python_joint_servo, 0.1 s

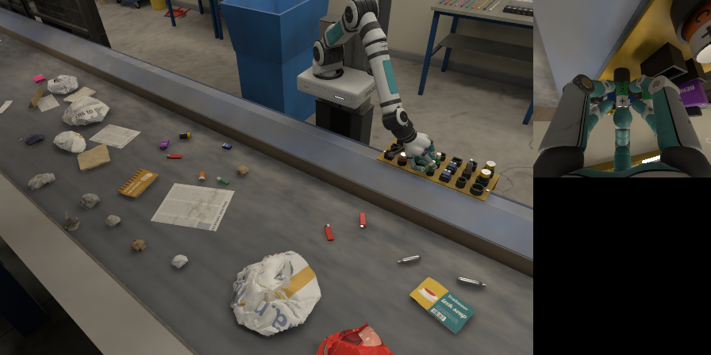R joints -59 40 101 65 38 -149, 253 605 196, -33 54 -77, -82 25 52, 34, tips 0 -31 147, 29 -9 147, 14 19 147, 13 -17 93, -23 -8 147. Torso joints 796. Base. Camera 1477 933 1189, -53 -53 -66, -65 76 -8
arm.servo_j([-1.037, 0.692, 1.762, 1.135, 0.667, -2.609])
arm.gripper.move(0.034)
arm.move_thumb(0.000, -0.031, 0.147)
arm.move_index(0.029, -0.009, 0.147)
arm.move_middle(0.014, 0.019, 0.147)
arm.move_ring(0.013, -0.017, 0.093)
arm.move_little(-0.023, -0.008, 0.147)
torso.move(0.796)
base.move(0.000, 0.000, 0.000)

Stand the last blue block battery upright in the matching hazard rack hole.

arm.servo_j([-1.036, 0.640, 1.770, 1.086, 0.687, -2.547])
arm.move_index(0.030, -0.010, 0.147)
arm.move_middle(0.015, 0.019, 0.147)
arm.move_ring(0.013, -0.017, 0.094)
arm.move_little(-0.023, -0.007, 0.147)
